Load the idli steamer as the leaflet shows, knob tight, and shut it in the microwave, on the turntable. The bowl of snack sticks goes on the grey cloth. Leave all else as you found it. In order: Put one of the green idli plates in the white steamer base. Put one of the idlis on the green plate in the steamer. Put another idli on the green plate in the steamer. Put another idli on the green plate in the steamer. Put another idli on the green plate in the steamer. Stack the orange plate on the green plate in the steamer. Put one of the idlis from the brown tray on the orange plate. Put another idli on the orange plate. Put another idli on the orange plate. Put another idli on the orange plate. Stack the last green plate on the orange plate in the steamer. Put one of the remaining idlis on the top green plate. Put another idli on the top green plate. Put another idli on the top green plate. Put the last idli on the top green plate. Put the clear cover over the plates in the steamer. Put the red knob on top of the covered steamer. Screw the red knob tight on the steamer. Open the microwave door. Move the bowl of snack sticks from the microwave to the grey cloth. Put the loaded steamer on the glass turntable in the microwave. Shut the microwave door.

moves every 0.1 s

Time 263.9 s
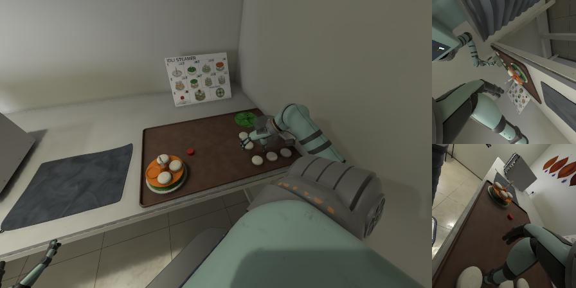C547 R542616350499600501401499514068t513499604i518579605m503579605e599598291 L395603259466521592406500465080t513510603i518411604m503410605e401576142 E456547

R531517497500485499500
R518521498500487498500
R506522500500490499500
R500515501500494499500
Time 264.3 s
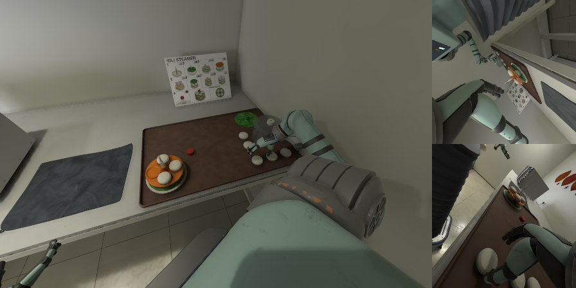C547 R549625349499600501400499497068t513499604i518579605m503579605e599599288 L395603259466521592406500465080t513510603i518411604m503410605e401576141 E456547

R499506501
hold
hold
hold
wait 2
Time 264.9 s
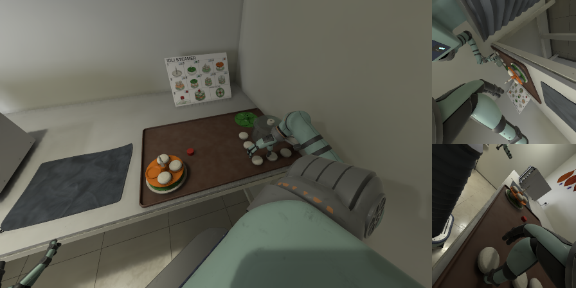C547 R549626349500600502400500496068t513499604i518579605m503579605e598600288 L395603259466521592406500465080t513510603i518411604m503410605e401576142 E456547

R498499500
hold
hold
hold
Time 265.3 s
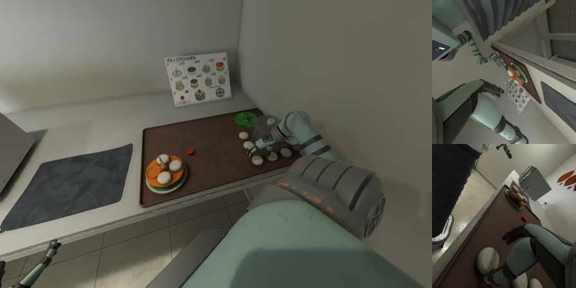C547 R549626349500600501400500496068t513499604i518579605m503579605e598600288 L395603259466521592406500465080t513510603i518411604m503410605e401576141 E456547

R501510500
R503521500t500503500i500497500m500497500e489515493
R502520500t500505500m500498500
R500514500t500503500m500498500
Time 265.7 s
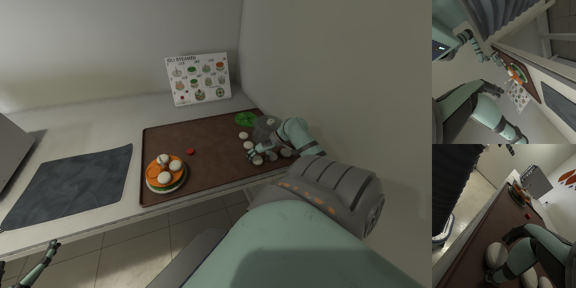C547 R549634349500600501400500496062t513502604i518577605m503577605e595604286 L395602259466521592406500465080t513510603i518411604m503410605e401575141 E456547

R499507500t500504500i500497500m500498500
Rt499500500i500499500m500499500
hold
Rt500503500i500496500m500497500
Rt500509500i500491500m500492500
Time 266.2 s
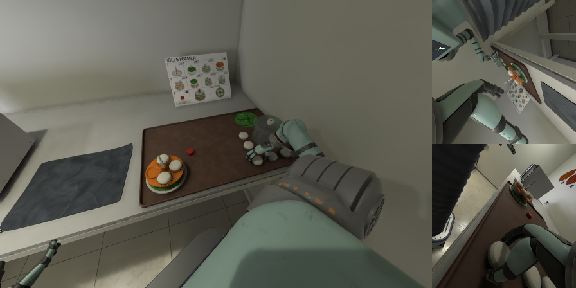C547 R549635349500600501400500496059t512503604i518575605m503576605e594605285 L395603259466521592406500465080t513510603i518411604m503410605e401575141 E456547

Rt500508500i500492500m500491500
Rt500505500i500497500m500498500
Rt500499500m500499500
Rt500503500i500498500m500499500
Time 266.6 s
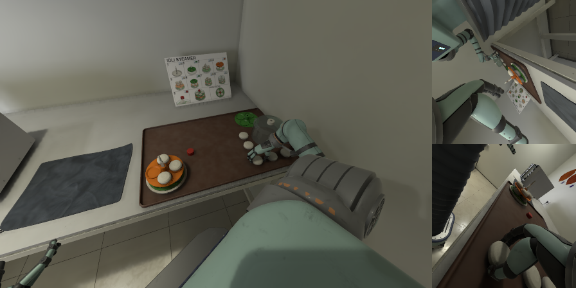C547 R549635349500600501400500496047t513509604i518569605m503570605e594605285 L395602259466521592406500465080t513510603i518411604m503410605e401575141 E456547

Rt500508500i500494500m500497500
Rt501513499i500491500m500496500
Ri500492499m500496499
Rt501513498i499491499m500494499
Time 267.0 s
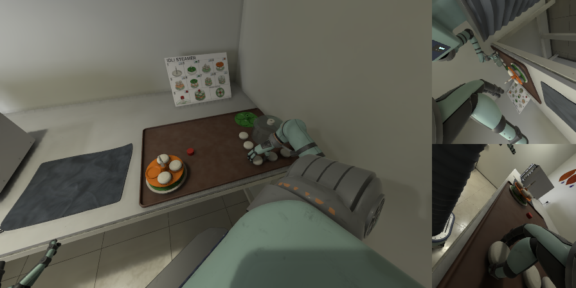C547 R549635349500600501400500496043t513511605i518567605m503568605e594605285 L395603259466521592406500465080t513510603i518411604m503410605e401575141 E456547

hold
hold
R498487500500499500500
R493476500500498500500
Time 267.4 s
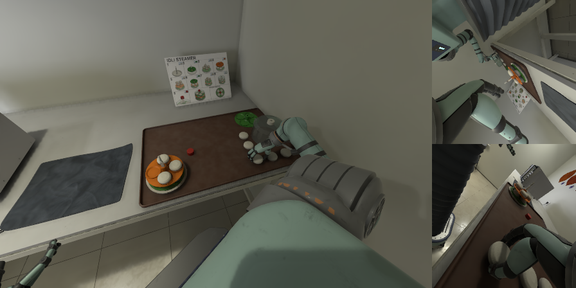C547 R549631349500600502400500495043t513511604i518566605m503568605e595604286 L395602259466521592406500465080t513510603i518411604m503410605e401575141 E456547

R482472499500494500500
R471472498500489500500e502487526
R461473497499485500500e496489534
R454474497499483501500
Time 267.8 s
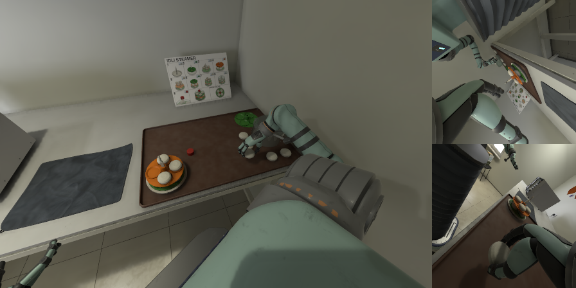C547 R534620348501600501403501477043t513511604i518566605m503568605e596598298 L395603259466521592406500465080t513510603i518411604m503410605e401576142 E456547

R451474496500483501500
R451474496500482501500
R453476496500482501500
R454478497500483501500e469488543
